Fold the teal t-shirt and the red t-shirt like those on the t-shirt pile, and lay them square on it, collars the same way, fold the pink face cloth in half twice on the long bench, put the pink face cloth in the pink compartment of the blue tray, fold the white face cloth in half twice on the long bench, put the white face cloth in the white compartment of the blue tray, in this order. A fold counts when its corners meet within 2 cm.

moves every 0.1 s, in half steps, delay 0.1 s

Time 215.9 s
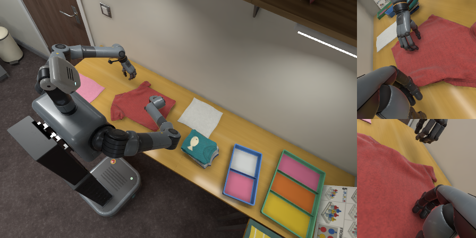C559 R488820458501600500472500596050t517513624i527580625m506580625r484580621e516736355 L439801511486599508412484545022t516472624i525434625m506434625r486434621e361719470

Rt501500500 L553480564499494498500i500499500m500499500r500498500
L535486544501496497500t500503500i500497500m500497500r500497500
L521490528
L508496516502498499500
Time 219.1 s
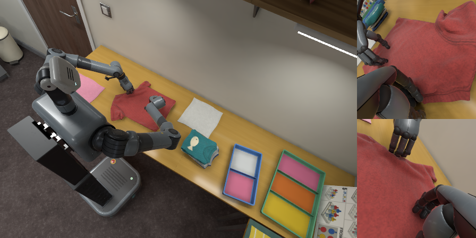C559 R488820458501600500472500596050t517514623i527580625m506580624r484580621e516736355 L435820489494597524424480562014t517469623i525438625m506438624r486438621e350724466

L492502514500496500500
L488502519500494500500
Rm500500501 L487502522500494500500
L486502524500494500500
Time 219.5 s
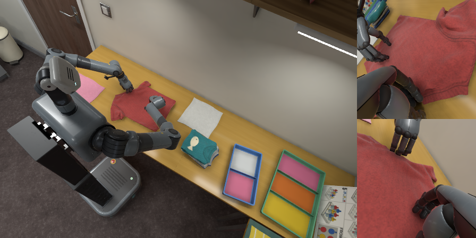C559 R488820458501600500472500596050t517514623i527580625m506580624r484580621e516736355 L433820492493597524422480560014t517469623i525438625m506438624r486438621e350724466

L484502527500492500500
Rm500501500 L483502530501492502500
L484502527501492502500
L486502524500492500500
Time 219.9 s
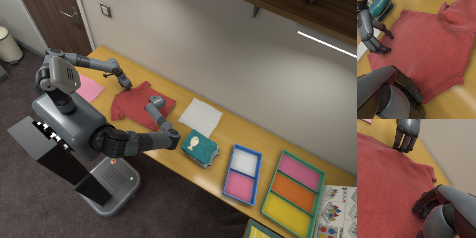C559 R488820458501600500472500596050t517514623i527580625m506580625r484580621e516736355 L430820498491597523419479555014t517469623i525438625m506438624r486438621e349724466

L487502522500494500500
L486500520500496500500
L491500516500496500500
Rt500500501 L495500510
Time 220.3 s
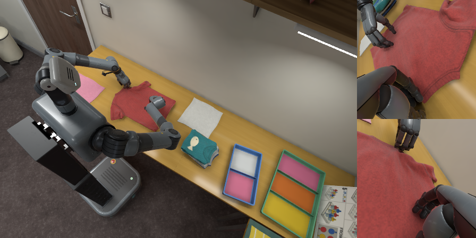C559 R488820458501600500472500596050t517514623i527580625m506580625r484580621e516736355 L427820502491597523417480552014t517469623i525438625m506438624r486438621e349723466

hold
L499502503
hold
Rt500499500
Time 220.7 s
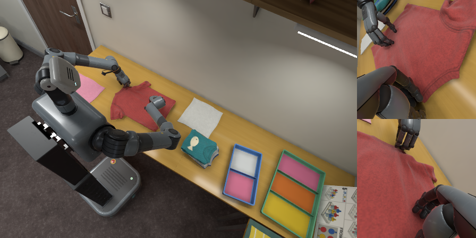C559 R488820458501600500472500596049t517514624i527580625m506580625r484580621e516736355 L427820503491597523417480551014t517469623i525437625m506438624r486438621e348723466

hold
Rt500499499
L501498502
L502488506i500501500
L505476509
L508466510
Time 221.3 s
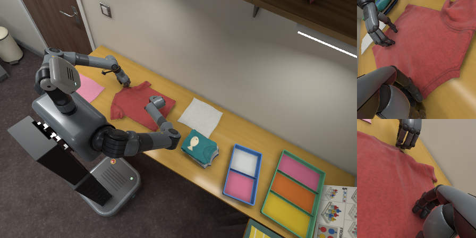C559 R488820458501600500472500596050t517513623i527580625m506580625r484580621e516736355 L427818504491597523417480551014t517469623i525438625m506438624r486438621e348723466

L511462513i500499500m500499500r500499500e505478509
Ri500501500m500501500 L520462520498498501500
L527464528496496501500t500503500i500497500m500497500r500497500
L539466541494492500500m500498500r500498500
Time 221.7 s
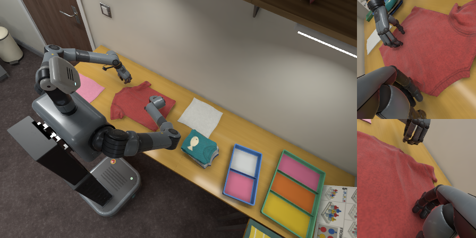C559 R488820458501600500472500596050t517513623i527580625m506580624r484580621e516736355 L430810507490597522416480551015t517469623i525437625m506437624r486437621e350719467

L547464553489490500500t500504500i500497500m500497500r500497500
L555464557487490500500i500497500m500497500r500497500
L559466555489490500500t500503500i500497500m500497500r500497500
L556472554492490501500t500503500i500497500m500497500r500497500
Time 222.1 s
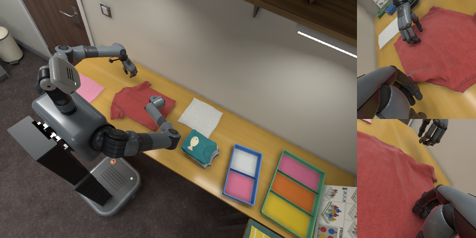C559 R488820458501600500472500596050t517513623i527580625m506580624r484580621e516736355 L440803518489598513413484546023t517473623i525434625m506433624r486433621e362721470

L548478549492490501500t500503500i500497500m500497500r500497500
Rt500500501 L535484538494492500500
Ri500500501 L522490524496494499500
hold
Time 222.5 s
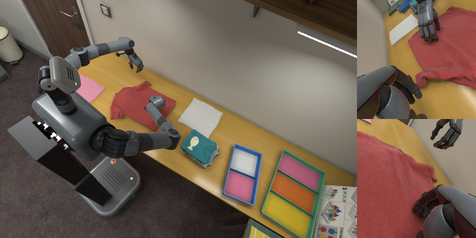C559 R488820458500600500472500596050t517513624i527580625m506580624r484580621e516736355 L450799527488599507410487542029t517476623i526430625m506430625r485430621e383721470

L501498504
hold
hold
Ri500500499
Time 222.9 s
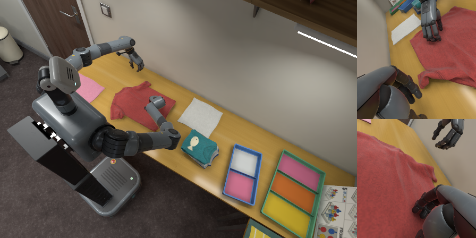C559 R488820458501600500472500596050t517514624i527580625m506580624r484580621e516736355 L450798527488599506410487541029t517476623i526430625m506430625r485430621e387721469

Lt500501500
Rt500499499 L501502497499498498500t500503500i500497500m500498500r500498500
L503506490495496493500t500501500i500499500m500499500r500499500
Rm500500501 L503510480493494486500t500506501i501494500m500494500r499494500
L504514469492490479500t500503501i500497500m500496500r500497500
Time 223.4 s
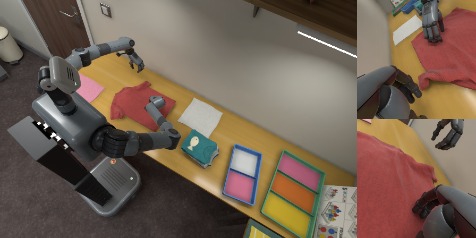C559 R488820458501600500472500596050t517513623i527580625m506580624r484580621e516736355 L451799526492600504408491539033t517478623i526429625m506429625r485428621e385721469

L505516460490486474500t500506500i501495500m500495500r500495500e423518500
L508518457490484472500i500496500m500495500r500496500
L511522453491484469500t500504500i500496500r500496500
Rt500501500 L514526450492486471500i500497500m500496500r500496500
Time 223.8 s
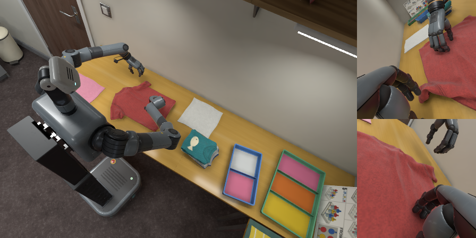C559 R488820458501600500472500596051t517513623i527580624m506580625r484580621e516736355 L453802517510599498405511529045t517484623i526423625m506422625r485422621e371725469

Rm500501500 L514526452493488475500t500505500i500496500m500497500r500496500
L515526454494490479500i500496500m500496500r500496500
L515528460496492484500t500505500i500496500m500496500r500496500
L517528466497496491500t500509500i501492500m500492500r499492500
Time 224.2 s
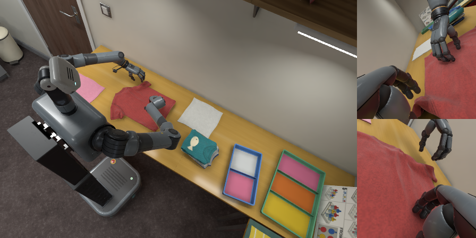C559 R488820458501600500472500596050t517513623i527580624m506580625r484580621e516736355 L457808507528596495406528520054t516488624i527418625m506417625r484418621e361732465

L519528470499498496500t500513500i501488500m500488500r499488500
L518528474
Rt500500501 L515526482
L510522486
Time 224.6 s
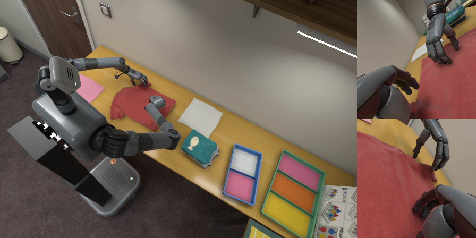C559 R488820458501600500472500596050t517513623i527580624m506580625r484580621e516736355 L461814501530595495407531519078t516501624i528406625m506406625r483406621e360737463

L507518489e508504499
L504514492
L503508497
L502506499
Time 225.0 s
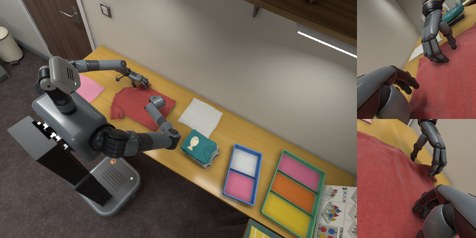C559 R488820458501600500472500596050t517514624i527580624m506580625r484580621e516736355 L462817499531595495407531519080t516502624i528406625m506405625r483405621e362738462

Ri500500501 L502504499t501499500
L501504502
Rt500499499 L499504504499498498500
L499504509
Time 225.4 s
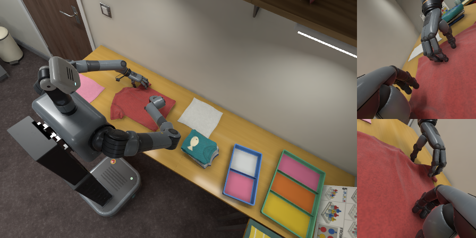C559 R488820458501600500472500596050t517514624i527580625m506580625r484580621e516736355 L462817499530595495407531519080t517502624i528406625m506405625r483405621e363738462

Ri500500499 L497504516500498500500
L497504520500496500500
Rm500500499 L494504525499494498500
L493504528499494498500t498501500
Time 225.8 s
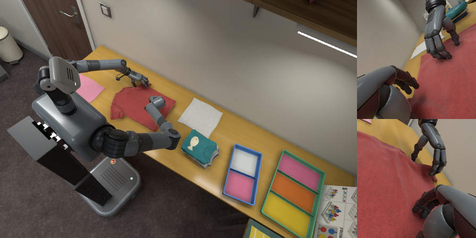C559 R488820458501600500472500596051t517513623i527580624m506580625r484580621e516736355 L462817502530595495406531516078t518500624i528406625m506405625r483405621e364739462

L494506530500494500500
L496506529502494499500t498502500
L493506528502494499500
Rt500500501m500499501 L493504526499494498500t498503499
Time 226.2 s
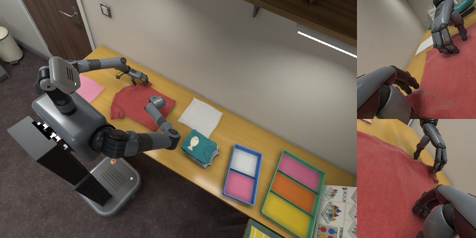C559 R488820458501600500472500596051t517513623i527580624m506580624r484580621e516736355 L461817508531595497406531512078t518500624i528406625m506405625r483405621e366739462

L493504522499496498500t498504499
L495504515
L496502508500498500500t498503499
hold
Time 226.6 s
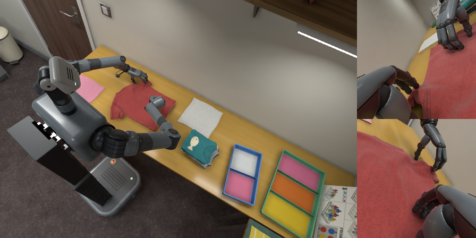C559 R488820458501600500472500596050t517513624i527580624m506580625r484580621e516736355 L460818512531595497405531509079t517501624i528406625m506405625r483405621e367739462

hold
Lt499502500
hold
Lt500501500
Rt500500499 L499494503t500501500
L498480505
L496464508t501500500
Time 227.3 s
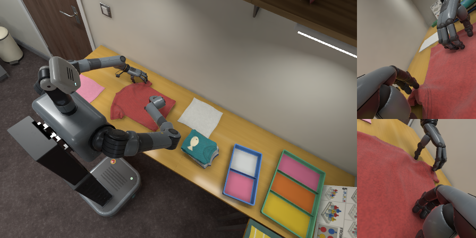C559 R488820458501600500472500596050t517513624i527580624m506580625r484580621e516736355 L459817512531595498405531509081t516503623i528406625m506405625r483405621e367739462

Rm500501500 L495454510t501498500r500501500e480472514
Rt500501500 L498456513501500502500t501497501r500502500
L501464519501502508500t501489501i500505500m500503500r501506500
L505472524502504516500t500496500i500502500r500503500
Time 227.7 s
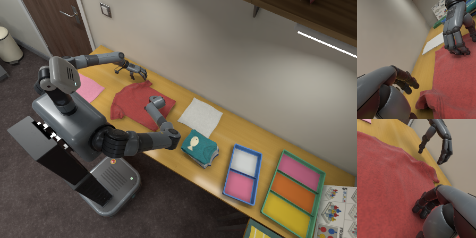C559 R488820458501600500472500596050t517513623i527580624m506580624r484580621e516736355 L459809514531595498405531509080t516502623i528406625m506405625r483406621e363734465

L509470531503504525500t500497500i500504500m500505500r500505500
Ri500500501 L511472534503504531500t500495500i499508500m500509500r501509500
L510476539504506533500t500489500i499511500m500512500r501511500
Rt500500501 L507480536504506535500i499511500m500512500r501512500
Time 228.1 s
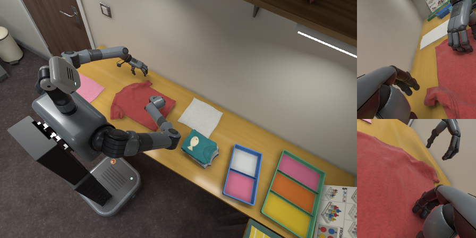C559 R488820458501600500472500596050t517514623i527580625m506580624r484580621e516736355 L459803521514599499402514512068t517495624i527412625m506411625r484413621e371727468

L505482532505504532500t500491500i499511500m500512500r501510500
L506484528505504526500t500491500i499511500m500511500r500505500
L505490519505502519500t500491500i499506500m500505500r500505500
L504494511502502512500t500497499i500504499
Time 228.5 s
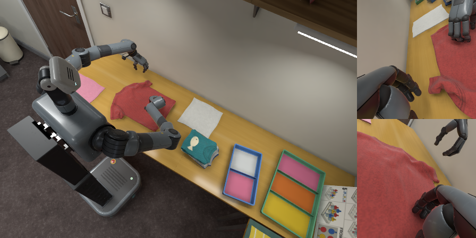C559 R488820458501600500472500596049t517514624i527580625m506580624r484580621e516736355 L459799528492600502402492516040t517483624i526426625m506426625r485426621e387721469

Rt500499499 Lt501487497i499509498m500506499r500503500
Ri500500499 Lt500498500i500501500m500502500
Lt500493499i500503500m500502499
Lt499504501i500496501m500498500
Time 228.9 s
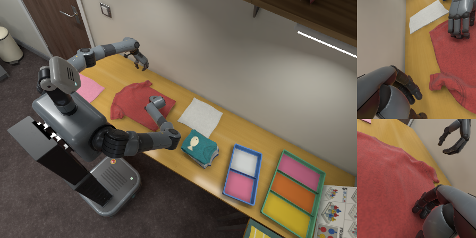C559 R488820458500600500472500596050t517514623i527580625m506580624r484580621e516736355 L460798529487599502402486516023t517473622i525434624m506432624r485429621e393720468

L503504497501496496500t500507500i501494500m500495500r500496500
L505508492498492490500t500504501i500497501m500498501r500499500
L508514486498488482500t500506500i501494500m500495500r500496500
Rm500501501 L512518481497484475500t500505500i500495500m500495500r500495500
